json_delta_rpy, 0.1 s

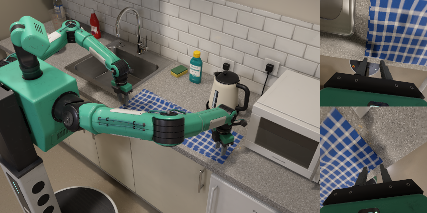R 485 -663 63, 1 0 -100, -48 -88 0, 38. L 464 -70 62, -1 0 -100, 0 -100 0, 38. Camera -448 -1101 1139, 59 50 -64, 64 -77 -1

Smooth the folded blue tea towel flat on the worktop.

{"right": {"position": {"x": 2.6, "y": 3.5, "z": 17.5}}, "left": {"position": {"x": 2.3, "y": -2.5, "z": 17.9}}}
